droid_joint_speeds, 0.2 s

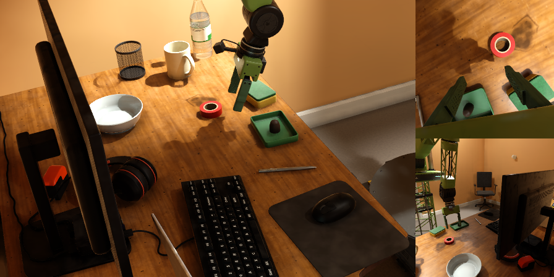R joints 3 64 131 7 -34 4, 706 -56 71, 33 -9 -94, -25 -97 1, 83. Torso joints 861. Base. Camera 1199 1257 930, -24 -78 -57, -93 35 -9

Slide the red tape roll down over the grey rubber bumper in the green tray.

[0.30, -0.04, -0.54, -0.24, 1.13, -0.28, 0.14, 0.000, 0.000, 0.000, 0.00]
